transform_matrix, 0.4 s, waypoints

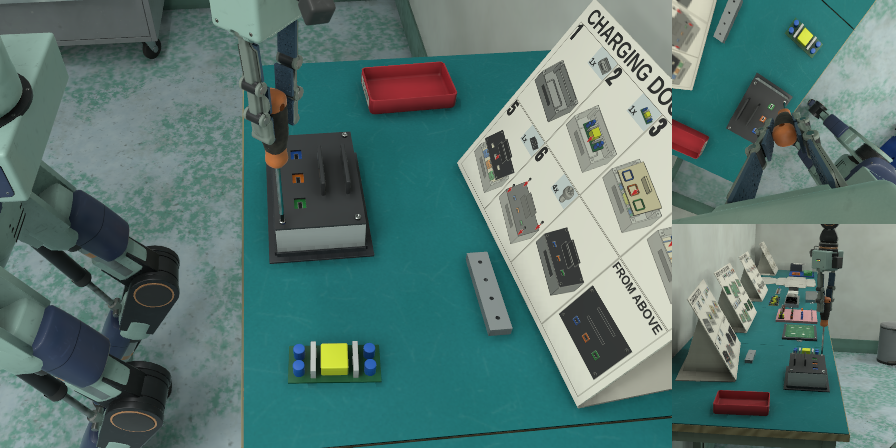R 417 -124 236, 0 0 -100, -65 -76 0, 31. Base. Camera 435 -707 687, 6 67 -74, 100 -8 0
matrix: 0.763 -0.647 -0.004 0.417 -0.647 -0.763 0.000 -0.124 -0.003 0.002 -1.000 0.236; gripper: 0.031
base: 0.000 0.000 0.000

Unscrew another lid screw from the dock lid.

matrix: 0.966 0.259 -0.003 0.418 0.259 -0.966 -0.007 -0.122 -0.005 0.006 -1.000 0.232; gripper: 0.000
